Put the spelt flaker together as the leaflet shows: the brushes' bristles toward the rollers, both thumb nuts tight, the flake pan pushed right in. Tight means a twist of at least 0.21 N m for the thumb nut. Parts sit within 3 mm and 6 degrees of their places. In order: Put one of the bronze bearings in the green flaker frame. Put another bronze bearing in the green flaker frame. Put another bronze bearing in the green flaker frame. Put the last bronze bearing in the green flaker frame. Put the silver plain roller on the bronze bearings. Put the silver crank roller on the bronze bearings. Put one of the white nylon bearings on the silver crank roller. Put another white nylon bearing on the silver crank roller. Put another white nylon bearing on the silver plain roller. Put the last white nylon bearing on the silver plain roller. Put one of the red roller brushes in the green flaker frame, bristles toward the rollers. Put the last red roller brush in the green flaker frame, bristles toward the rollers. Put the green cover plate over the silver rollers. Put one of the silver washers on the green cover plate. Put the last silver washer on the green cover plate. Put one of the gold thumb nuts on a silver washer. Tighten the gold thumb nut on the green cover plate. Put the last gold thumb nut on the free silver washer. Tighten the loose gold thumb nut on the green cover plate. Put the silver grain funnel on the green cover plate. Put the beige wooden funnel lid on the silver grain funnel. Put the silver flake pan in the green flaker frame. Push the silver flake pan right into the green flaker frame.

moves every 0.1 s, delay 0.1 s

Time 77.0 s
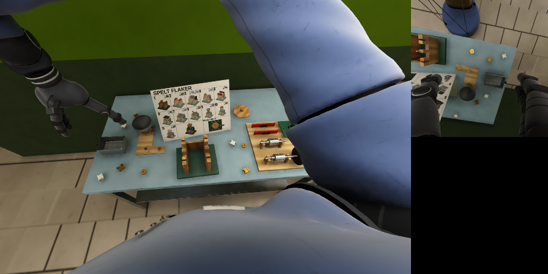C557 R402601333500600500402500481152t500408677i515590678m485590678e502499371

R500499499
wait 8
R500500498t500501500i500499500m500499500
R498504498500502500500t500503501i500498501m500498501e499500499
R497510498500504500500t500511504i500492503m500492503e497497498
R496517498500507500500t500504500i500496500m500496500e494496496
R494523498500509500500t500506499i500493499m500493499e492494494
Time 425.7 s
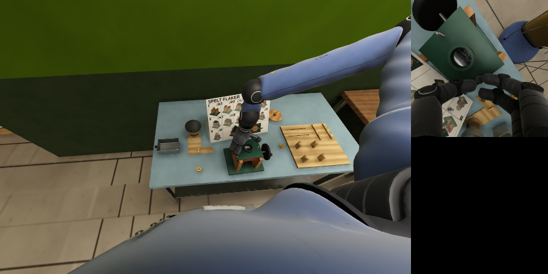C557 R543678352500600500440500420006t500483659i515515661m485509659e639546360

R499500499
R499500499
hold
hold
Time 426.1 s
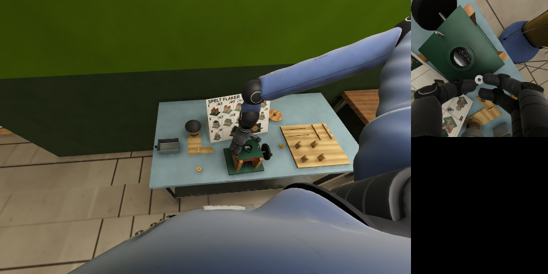C557 R543678352500600500440500420006t500483659i515515660m485509659e639546360

hold
R499500498
hold
R499500499
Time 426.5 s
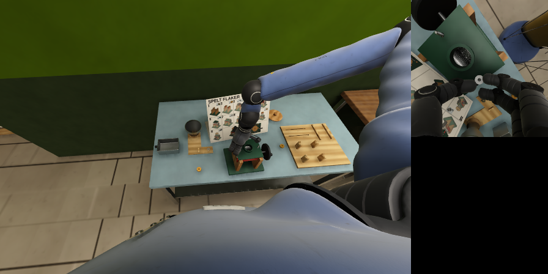C557 R543679352500600500440500420006t500483659i515515660m485509659e639546360

R499500499
R499501498
R499501498
hold
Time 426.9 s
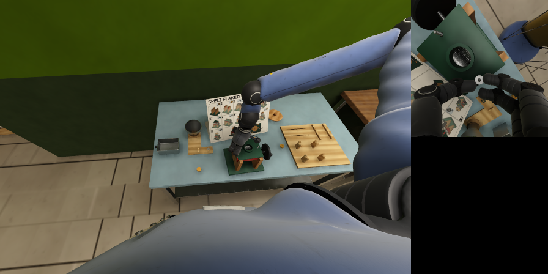C557 R543679352500600500440500420006t500483659i515515660m485509659e639547360

R499500499
hold
hold
hold
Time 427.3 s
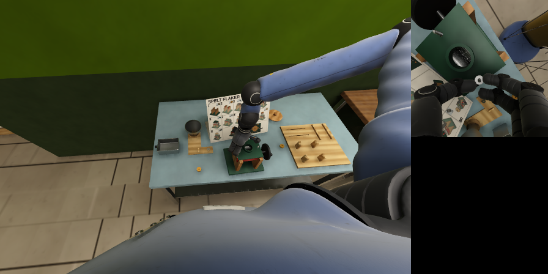C557 R543680352500600500440500420006t500483659i515515660m485509659e639547360

hold
hold
R499500499
hold
R499501498
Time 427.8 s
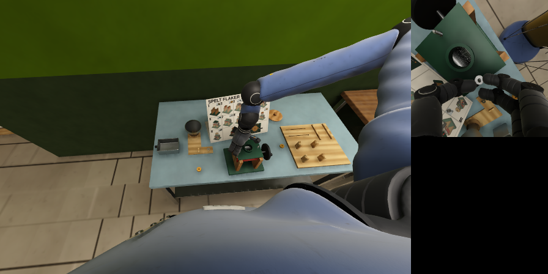C557 R543680352500600500440500420006t500483659i515515660m485509659e639547360

R499501498
R500501498
R500501499
R499501499
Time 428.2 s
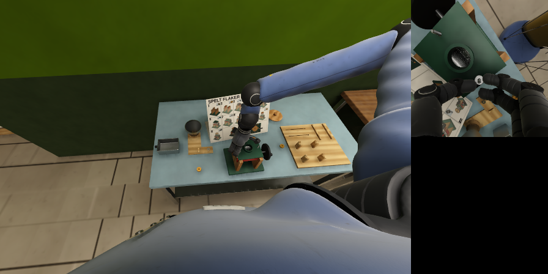C557 R543681352500600500440500420006t500483659i515514660m485509659e639548360

R499498499t500503498i500496499m500499500
hold
hold
Rm500499500
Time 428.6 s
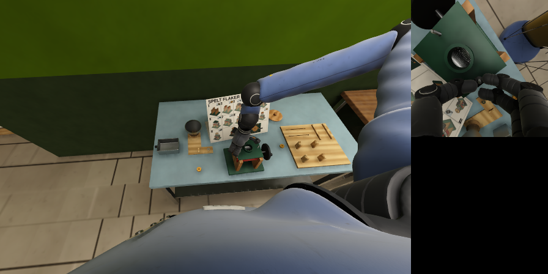C557 R543681352500600500440500420004t500485658i515514661m485508659e639548360

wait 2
Rt500502499i500497499
Rt500501500i500499500
Rt500499500i500501500m500501500
Rt500497500i500502500m500503500
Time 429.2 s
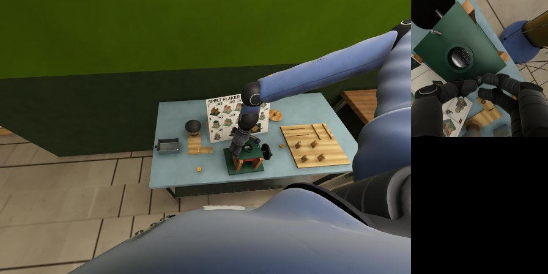C557 R543681352500600500440500420004t500485658i515514661m485507659e639548360

Rt500496500i500504500m500504500
Rt500493500i500507500m500512501
Ri500506499m500511501
Rm500509501
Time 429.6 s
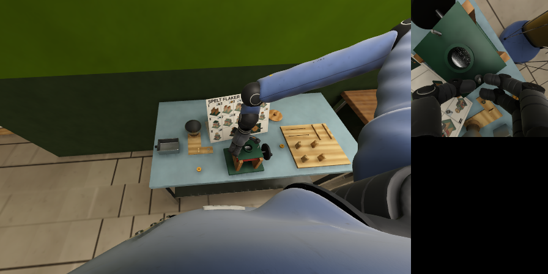C557 R543681352500600500440500420012t500481658i515518661m485512659e639548360

hold
Rm500502500
hold
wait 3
R499496499
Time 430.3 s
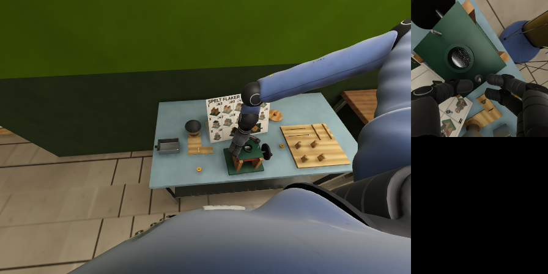C557 R543681352500600500440500420022t500477658i515522660m485521660e639548360

R499493499
R499489499
R499486498
R498484499
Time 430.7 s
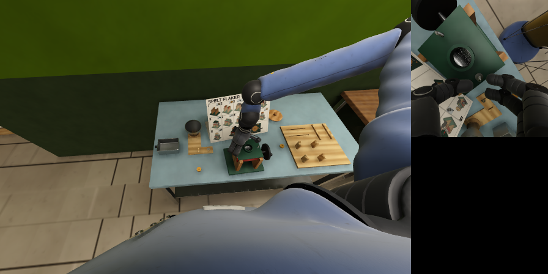C557 R543678352500600500441500420022t500477658i515522660m485521660e639547360

R496483500500499500500
R489487502500496500500
R481493503500492500500t500501500
R473498506500489499500i500499500m500499500e475497518
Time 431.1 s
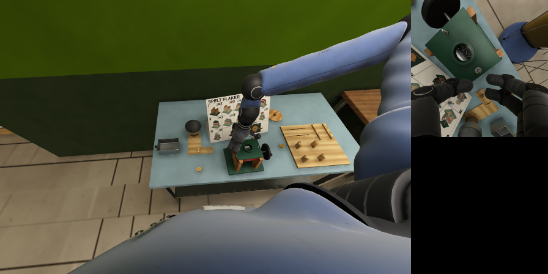C557 R540672353499600501444500417022t500477658i515522660m485521660e638544360

R469500507500487499500i500499500m500500501e469497520
R467501507500486500500t500502499i500498499m500498499e469500519
R468502506500486500500t500500501i500500501m500499500e472504516
R468499508500486500500t500502499i500499499m500498499e471500516
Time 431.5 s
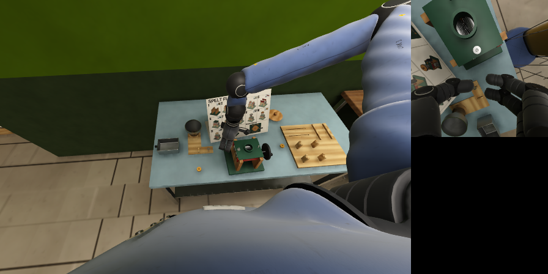C557 R527672356500600500461500408020t500478658i515521660m485520660e625542370

R468502507500485500500t500501500i500499500m500499500e471501515
R469504507500485500500e473503513
R473509506500486500500t500502499i500498499m500498499e476507510
R480513509501485501500t500500501i500499500m500499500
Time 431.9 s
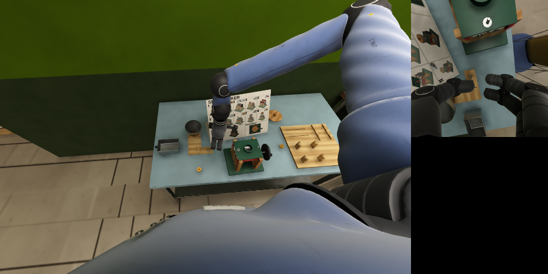C557 R514676360501600499482499402018t500479658i515520660m485519660e610544377

R486520509501484501500m500500501
R489523509501484500500i500500501m500501501
R490525508500484500500
R490524508500484500500
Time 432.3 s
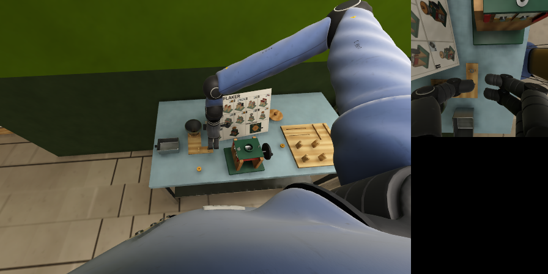C557 R508683364500600500506500400017t500479659i515519660m485519660e602547380

R490523508501485501500e491513502
R491521507501487501500e492510502
R493520507501489500500
R496520505501492500500
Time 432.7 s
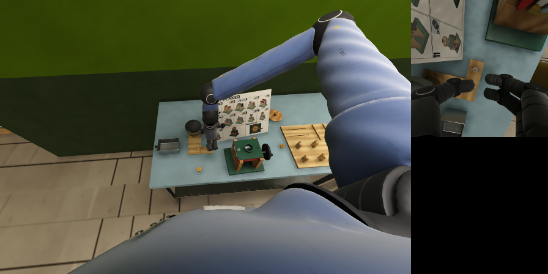C557 R505694368500600500527500404018t500479659i515519660m485519660e597553382

R499519504501496501500
R501519503
R502518502
R502516502500500500500
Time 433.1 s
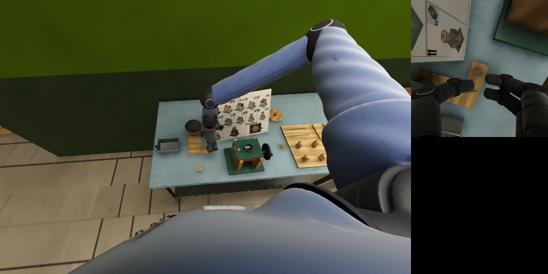C557 R505703370500600500533500406018t500479659i515519660m485519660e595559382

R501515502
R501513501
R502512500
R501510500e500505499
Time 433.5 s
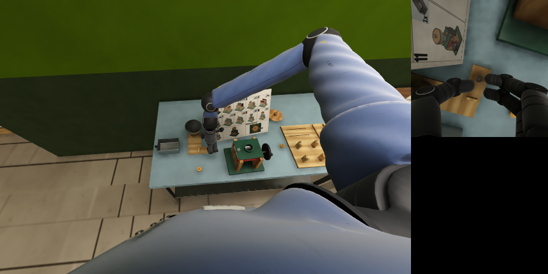C557 R506710371500600500533500406018t500479659i515519660m485519660e595564382

R501509500
R500507499
R500506498
R500503499
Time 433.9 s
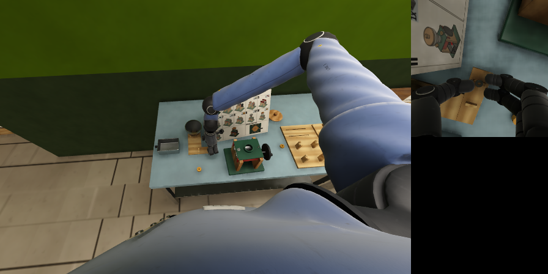C557 R506715372500600500533500406018t500479659i515519660m485519660e595567381

R500502499
hold
hold
hold
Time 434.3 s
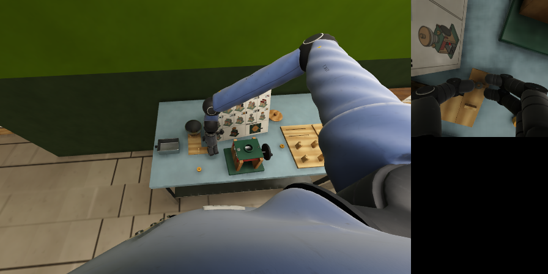C557 R506716371500600500533500406018t500479659i515519660m485519660e595568381

R498499499
R498500499
R498501499
R498501499
R498501499
